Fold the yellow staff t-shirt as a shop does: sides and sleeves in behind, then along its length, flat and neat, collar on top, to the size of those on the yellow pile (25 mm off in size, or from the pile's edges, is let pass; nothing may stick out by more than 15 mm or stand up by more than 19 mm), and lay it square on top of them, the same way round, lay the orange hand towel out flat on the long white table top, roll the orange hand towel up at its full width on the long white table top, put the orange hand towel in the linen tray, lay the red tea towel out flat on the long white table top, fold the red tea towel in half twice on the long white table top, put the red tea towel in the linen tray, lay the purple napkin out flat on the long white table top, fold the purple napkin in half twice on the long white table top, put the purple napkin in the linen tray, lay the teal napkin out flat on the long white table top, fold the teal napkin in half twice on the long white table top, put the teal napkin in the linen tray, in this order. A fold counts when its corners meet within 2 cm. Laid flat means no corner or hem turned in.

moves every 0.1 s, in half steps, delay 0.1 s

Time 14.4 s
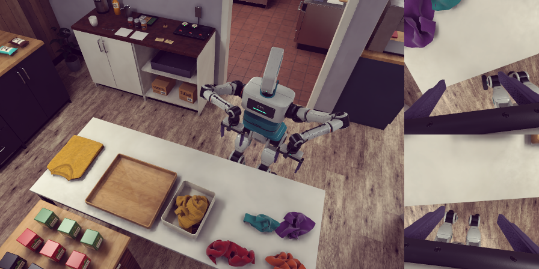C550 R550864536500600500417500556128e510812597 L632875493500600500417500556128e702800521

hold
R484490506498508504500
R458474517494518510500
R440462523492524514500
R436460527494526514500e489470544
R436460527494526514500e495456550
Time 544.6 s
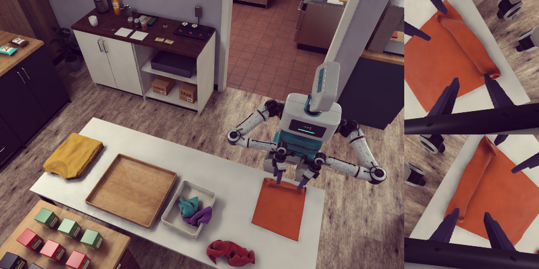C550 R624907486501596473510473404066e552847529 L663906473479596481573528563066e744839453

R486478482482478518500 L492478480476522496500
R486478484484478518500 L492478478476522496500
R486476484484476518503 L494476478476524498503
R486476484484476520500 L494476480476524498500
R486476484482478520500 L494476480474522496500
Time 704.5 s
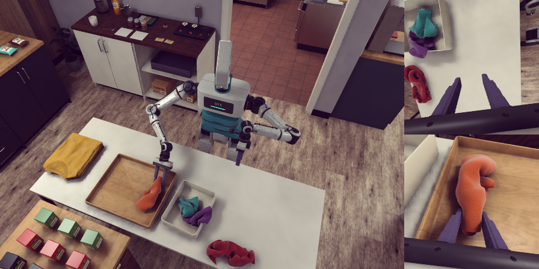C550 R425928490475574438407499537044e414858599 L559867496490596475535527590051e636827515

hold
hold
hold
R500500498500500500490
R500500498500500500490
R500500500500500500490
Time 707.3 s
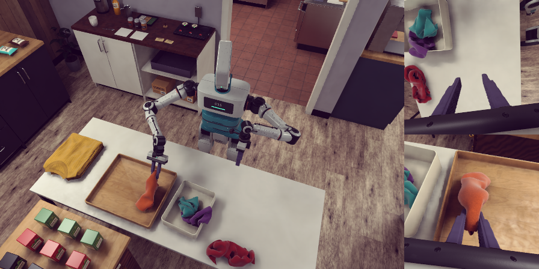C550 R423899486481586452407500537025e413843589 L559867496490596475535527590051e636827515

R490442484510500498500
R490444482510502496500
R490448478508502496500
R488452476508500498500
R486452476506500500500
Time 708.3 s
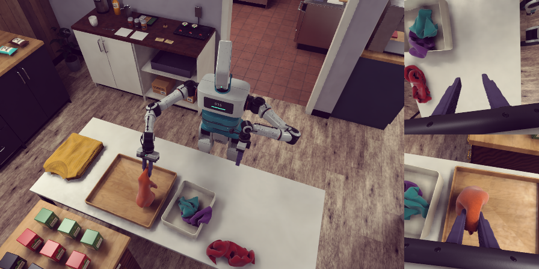C550 R416871474486593466407500537025e425826568 L559867496490596475535527590051e636827515

R492472486502500500500
hold
hold
hold
hold
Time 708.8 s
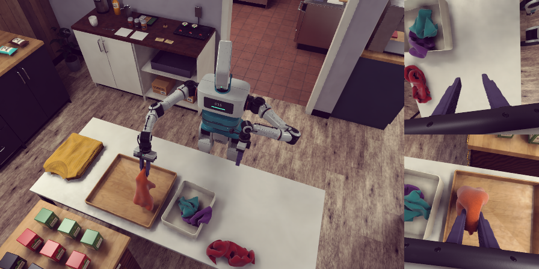C550 R415866472487594468407500537025e428823566 L559867496490596475535527590051e636827515

hold
hold
hold
hold
hold
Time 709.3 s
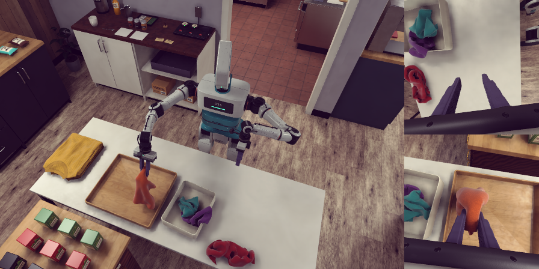C550 R415866472487594468407500537025e428823566 L559867496490596475535527590051e636827515

hold
hold
hold
hold
hold
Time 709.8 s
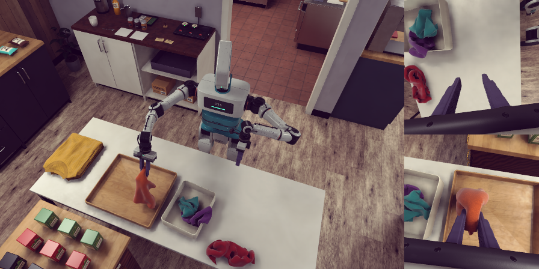C550 R415866472487594468407500537025e428823566 L559867496490596475535527590051e636827515

hold
hold
hold
hold
hold
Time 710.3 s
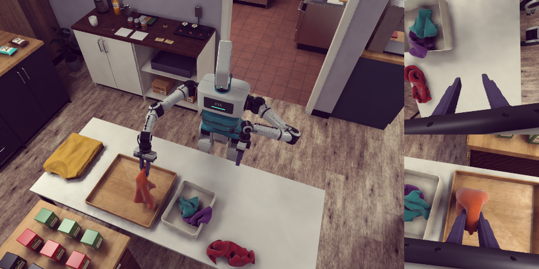C550 R415866472487594468407500537025e428823566 L559867496490596475535527590051e636827515

hold
hold
hold
hold
hold
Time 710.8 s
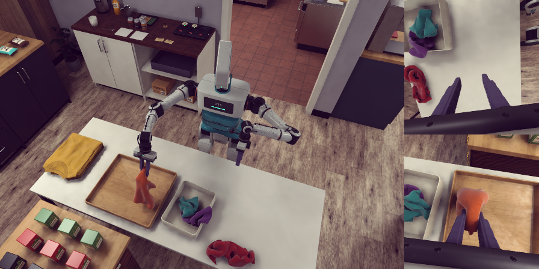C550 R415866472487594468407500537025e428823566 L559867496490596475535527590051e636827515

hold
hold
hold
hold
hold
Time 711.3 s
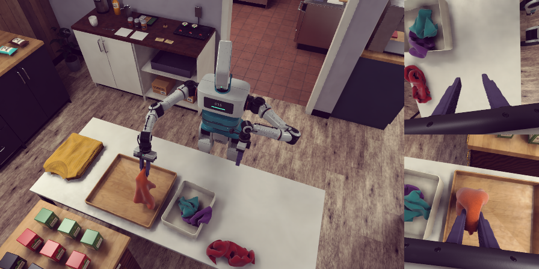C550 R415866472487594468407500537025e428823566 L559867496490596475535527590051e636827515

hold
hold
hold
hold
hold
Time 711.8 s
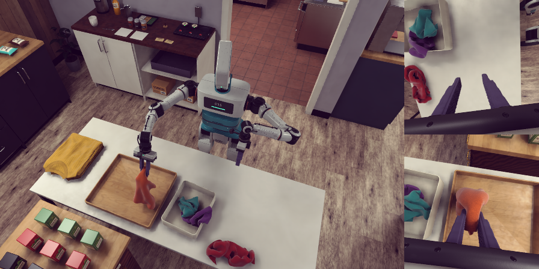C550 R415866472487594468407500537025e428823566 L559867496490596475535527590051e636827515

hold
hold
hold
hold
L480506492504496510504
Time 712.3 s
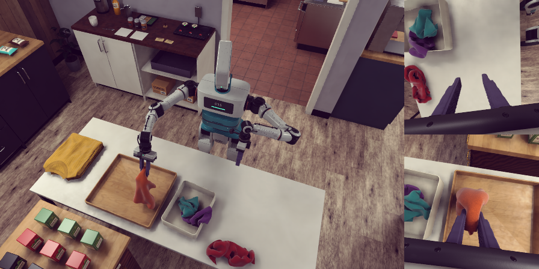C550 R415866472487594468407500537025e428823566 L559867496490596475535527590051e636827515

L458512483508492518508
L450514479508490522500
L450512481508490522512
L452512483508490522500
L452510481508490524503
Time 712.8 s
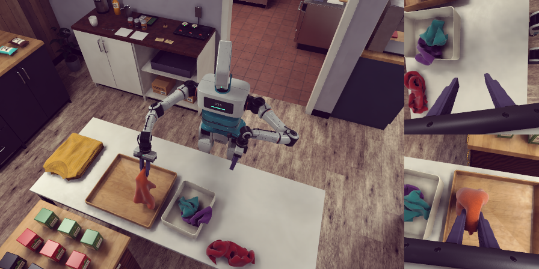C550 R415866472487594468407500537025e428823566 L547870491474595482522525594063e634831514

L452510481508490524500
L452510481508492522504
L452510479506492522500
L452510479506490522504
L452508479508490522500
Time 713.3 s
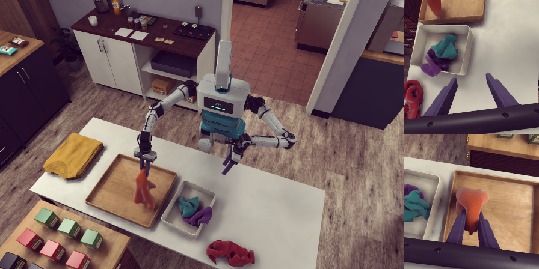C550 R415866472487594468407500537025e428823566 L533873485456589486509520598074e631837513

L452508481508490524504
L452510481508490524500
L454510479508490522504
L454508479508490522500
L454508481508490522504e490518500
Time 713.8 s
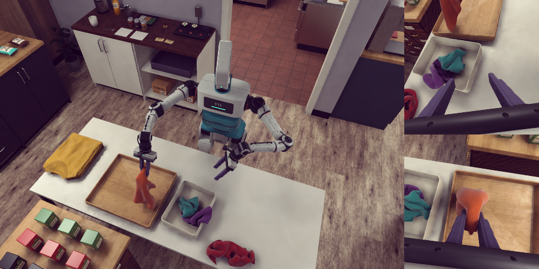C550 R415866472487594468407500537025e428823566 L520876480439579489496512599082e628843512

L454508479508490522500e490518500
L454508479508490524504
L454510479508490524500
L458506481506490520500
L474504488504494512500
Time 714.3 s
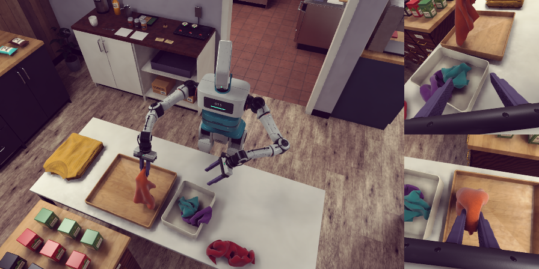C550 R415866472487594468407500537025e428823566 L507878474425566488486501599090e623849512

L492502496
hold
hold
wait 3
L500500502
hold
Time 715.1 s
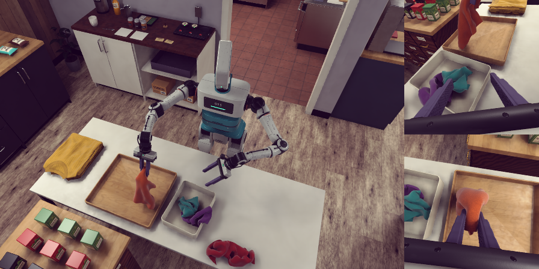C550 R415866472487594468407500537025e428823566 L506878474424564488485501599090e623850512

hold
hold
R502484500496498500500 L534498497
R504470502494494502500 L568498495500500498500
R504464504492494502500 L584500493500500496500
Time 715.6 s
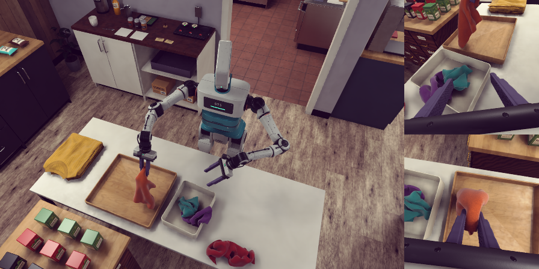C550 R415863472487593465406500535025e427823567 L513878473425565488485501599090e629849515

R504466504492494502500e484488514 L582500495
R502468504492494502500e484486514 L580500493
R502466504492494502500 L580500493502500496500e551478531
R502466502492492502500 L580500493e545474531
R502468502494494502500 L580502493500502496500
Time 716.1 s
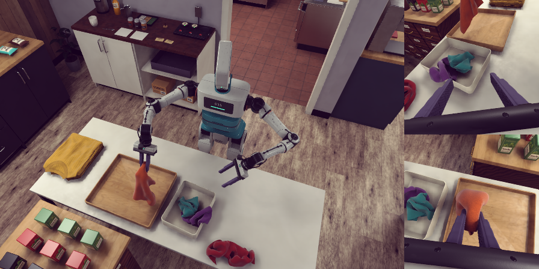C550 R416854473487590458404500529025e422820571 L536878471427567488485501599090e643844523

R504468502494494502500 L580504493500502496500
R502466504492494502500 L580500493502500496500
R502466504492494502500 L580500493502500496500
R504466504492492502500 L580502495
R504466502492492502500 L580500493500500496500
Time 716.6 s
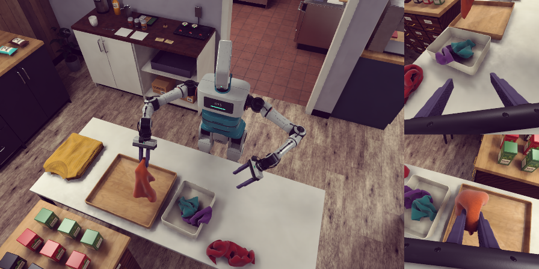C550 R417845474488586451403500523025e420818575 L558878469429569489485501599090e654839533

R508466502492492500500 L578502493
R530478501494484500500 L564508497500506498500
R554492501496476500500 L550514503500510498500
R564498501498472500500 L542516503502512500500
R566496501498470498500 L542514503502514500500
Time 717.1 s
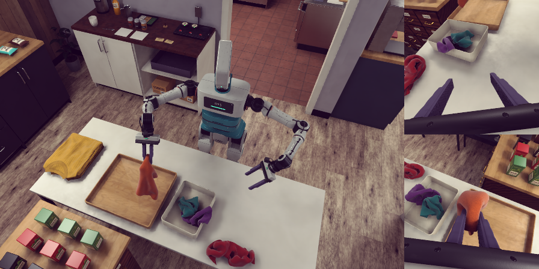C550 R427840474497584446400500506024e419818576 L575881469429570493492501600090e658835538

R568496499498470498500 L542516503500514500500
R568498499496470500490 L542516503500512498500
R568498501496470500490 L542518503500512498500
R568496501498472498490 L542518505500514500500
R566496499498472498500 L544518505500514500500
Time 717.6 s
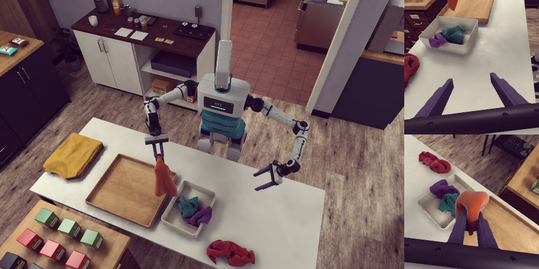C550 R445839474513582445402500478020e420821574 L587885470429570503505501600090e658836538

R566498499498470498490e510498488 L544518503500512500500
R564496501498470500500 L542516503500512500500
R564494503496470500500 L542516505500512498500
R566496501496470498500 L542518505500512498500
R568498501498470498500 L538516503500512500500
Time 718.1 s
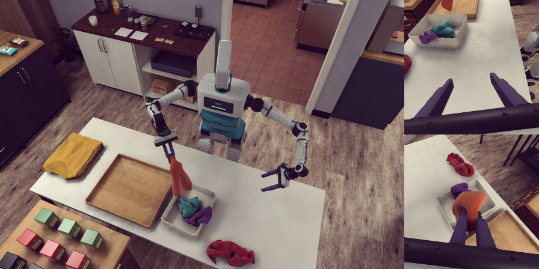C550 R464838474528581449412500452017e424821570 L599890471430570511516501599090e656838536

R570500503498476498500 L524510502500508500500
R574500505500480500500
R574500505500482500500
R574500505500482500500
R576502505500482498500
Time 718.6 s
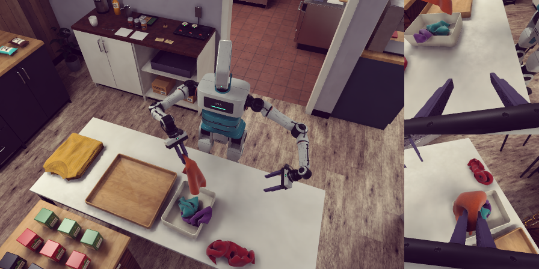C550 R484838475537581455423500436017e430822564 L602891471430570513520501598090e656839535

R576500507500482498500
R574500507500484500500e528492480
R574502507500484500500
R576500507498482498500
R576502507500482498500
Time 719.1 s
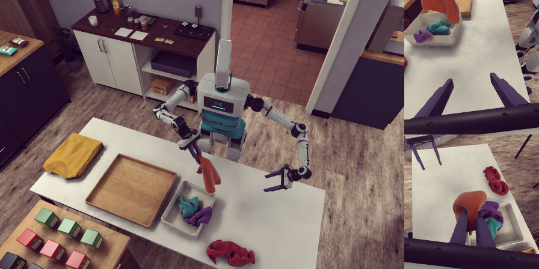C550 R504839477544581461434500425017e438821557 L602891471430570513520501598090e656839535

R574500507500482500500
R574500505498482500500
R574500505498484498500
R570506507500484500500
R552528513504484506500
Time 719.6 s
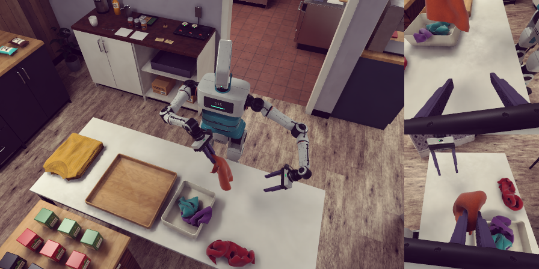C550 R525840478550581468447500415017e450820551 L602891471430570513520501598090e656839535

R534552519506484510500
R524562524506484512500e516512494
R524562524506484514500 L500500500e502498498
R524562522506484514500
R522558522506484512500 L500498500500500500500
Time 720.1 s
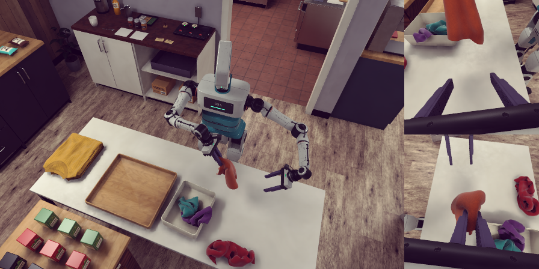C550 R533856484543588480460499409017e457824549 L602891471430570513520501598090e656838535

R512536514504490508500 L500500500
R504512506
hold
R500498500
hold
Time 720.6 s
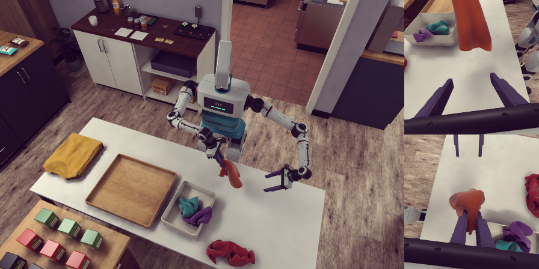C550 R534860486541590483463500407017e459825548 L602891471430571513520501598090e656838535

hold
hold
hold
hold
hold
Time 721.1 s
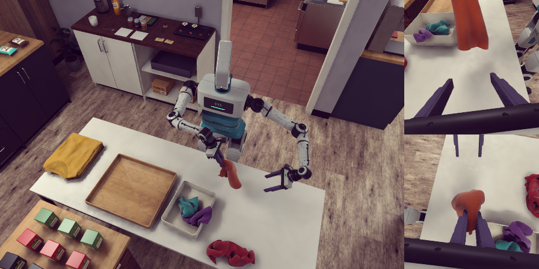C550 R534860486541590483463500407017e459825548 L602891471430571513520501598090e656838535

hold
hold
hold
hold
hold
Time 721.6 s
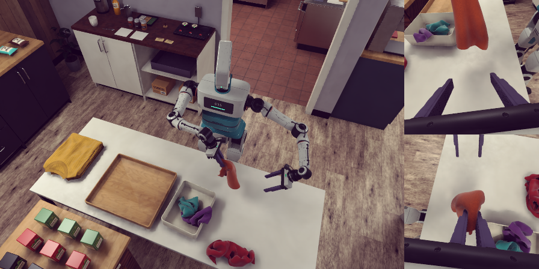C550 R534860486541590483463500407017e459825548 L602891471430571514520501598090e656838535

hold
hold
hold
hold
hold
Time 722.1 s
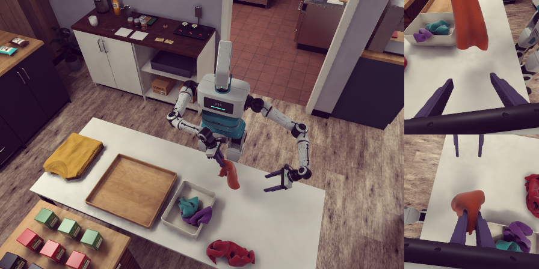C550 R534860486541590483463500407017e459825548 L602891471430571514520501598090e656838535

hold
hold
hold
hold
hold
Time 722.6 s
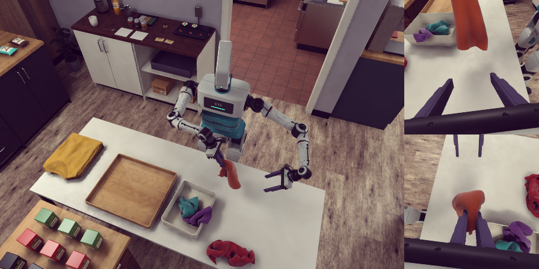C550 R534860486541590483463500407017e459825548 L602891471430571513520501598090e656838535

hold
hold
hold
hold
hold
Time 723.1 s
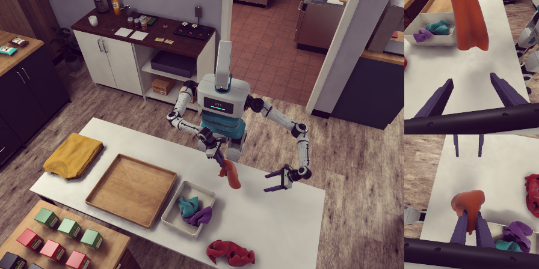C550 R534860486541590483463500407017e459825548 L602891471430571513520501598090e656838535

hold
hold
hold
hold
hold
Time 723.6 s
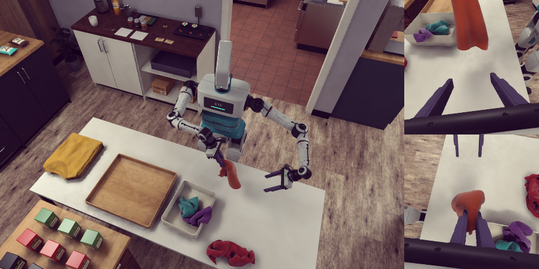C550 R534860486541590483463500407017e459825548 L602891471430571513520501598090e656838535

hold
hold
hold
hold
hold
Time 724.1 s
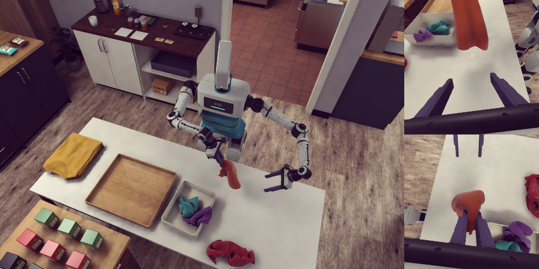C550 R534860486541590483463500407017e459825548 L602891471430571513520501598090e656838535

hold
hold
hold
hold
hold
